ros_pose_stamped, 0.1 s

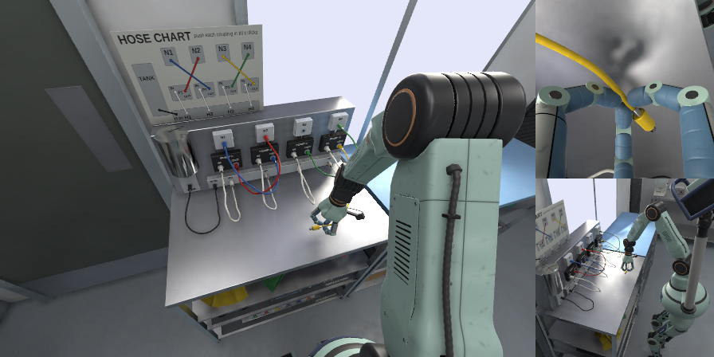R 394 -117 32, 1 13 -99, -43 90 11, 7, tips 0 -12 132, 11 5 133, -9 4 133. Base. Head -15 45. Camera 50 189 695, 68 -18 -71, -26 -97 0
pose: {position: {x: 0.3937, y: -0.1169, z: 0.0322}, orientation: {x: -0.218, y: 0.974, z: 0.061, w: 0.019}}
gripper: {position: 0.0068}
thumb: {thumb_x: 0.0000, thumb_y: -0.0125, thumb_z: 0.1316}
index: {index_x: 0.0109, index_y: 0.0054, index_z: 0.1325}
middle: {middle_x: -0.0088, middle_y: 0.0036, middle_z: 0.1329}
base: {forward: 0.0000, left: 0.0000, turn_left: 0.000}
head: {pan: -0.262, tilt: 0.784}

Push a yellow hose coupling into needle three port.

pose: {position: {x: 0.3792, y: -0.1564, z: 0.0472}, orientation: {x: -0.120, y: 0.990, z: 0.065, w: 0.023}}
gripper: {position: 0.0000}
thumb: {thumb_x: 0.0000, thumb_y: -0.0095, thumb_z: 0.1296}
index: {index_x: 0.0039, index_y: 0.0024, index_z: 0.1285}
middle: {middle_x: -0.0029, middle_y: 0.0016, middle_z: 0.1288}
base: {forward: 0.0001, left: 0.0000, turn_left: 0.000}
head: {pan: -0.264, tilt: 0.784}
